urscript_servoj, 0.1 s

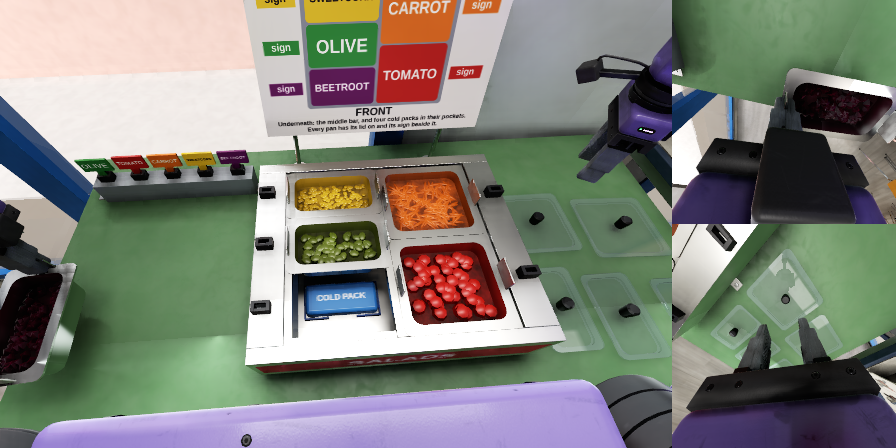R joints 132 82 62 100 52 128 -88, 449 -455 972, -1 0 -100, 87 -50 0, 40. L joints 144 108 52 122 -40 -140 -13, 357 453 912, 1 -1 -100, -100 -7 -1, 3. Torso joints 658. Base. Head -4 58. Camera 119 -4 1359, 53 -4 -85, -7 -100 0
servoj([2.2982, 1.4229, 1.0783, 1.7522, 0.9115, 2.2360, -1.5296]) # right
rq_move(145) # right
servoj([2.5163, 1.8763, 0.9035, 2.1324, -0.7050, -2.4465, -0.2247]) # left
rq_move(248) # left
set_torso([0.658])
set_base([0.000, 0.000, 0.0000])
set_head([-0.0711, 1.0119])

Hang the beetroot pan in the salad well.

servoj([2.2983, 1.4247, 1.0782, 1.7526, 0.9112, 2.2357, -1.5306]) # right
servoj([2.4489, 1.7447, 1.0515, 2.1188, -0.5048, -2.5124, 0.0575]) # left
rq_move(255) # left
set_base([0.000, 0.000, 0.0002])
set_head([-0.0713, 1.0103])
